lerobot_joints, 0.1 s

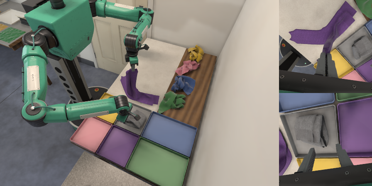R joints 73 50 -86 92 -93 75 -141, 617 -279 129, -1 18 -98, 3 -98 -18, 50. L joints 83 19 -81 101 85 -97 120, 528 -5 266, 0 0 -100, 61 -79 0, 3. Torso joints 691. Base. Camera 894 -696 1013, -26 56 -79, 91 42 0
{"right_j1.pos": 73.2, "right_j2.pos": 50.3, "right_j3.pos": -85.8, "right_j4.pos": 91.8, "right_j5.pos": -93.0, "right_j6.pos": 75.3, "right_j7.pos": -141.4, "right_grip.pos": 45, "left_j1.pos": 83.2, "left_j2.pos": 18.5, "left_j3.pos": -81.2, "left_j4.pos": 101.5, "left_j5.pos": 84.9, "left_j6.pos": -97.5, "left_j7.pos": 119.9, "left_grip.pos": 2, "t1.pos": 690.8, "forward.pos": 0.0, "left.pos": 0.0, "turn_left.pos": 0.0}

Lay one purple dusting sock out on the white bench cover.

{"right_j1.pos": 73.4, "right_j2.pos": 49.3, "right_j3.pos": -85.9, "right_j4.pos": 92.0, "right_j5.pos": -93.9, "right_j6.pos": 75.3, "right_j7.pos": -138.1, "right_grip.pos": 48, "left_j1.pos": 82.3, "left_j2.pos": 18.8, "left_j3.pos": -81.8, "left_j4.pos": 102.2, "left_j5.pos": 84.0, "left_j6.pos": -96.9, "left_j7.pos": 120.8, "left_grip.pos": 0, "t1.pos": 690.8, "forward.pos": 0.0, "left.pos": -0.1, "turn_left.pos": 0.0}
